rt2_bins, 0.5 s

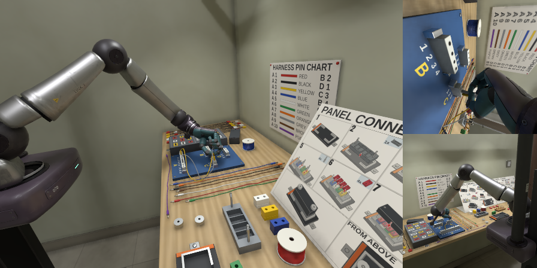R 615 160 55, 0 -79 -62, 100 0 1, 0, tips 15 41 104, 20 49 107, 7 44 66, -10 42 58, -22 41 53. Base. Camera 482 -495 405, 13 93 -35, 98 -18 -12

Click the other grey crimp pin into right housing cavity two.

0 128 136 141 128 128 128 255 126 113 135 124 146 136 128 127 132 128 127 130 128 127 132 128 128 128
